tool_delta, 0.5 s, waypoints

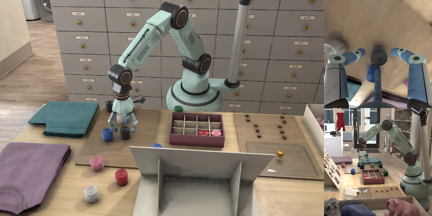R -169 757 1080, 0 100 0, -11 0 -99, 67, tips 0 -42 146, 36 21 147, -36 20 146. Base. Camera 822, 0 52 85, 100 1 0

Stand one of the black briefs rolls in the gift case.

R500501514500499500501t500500500i499500500m500500500
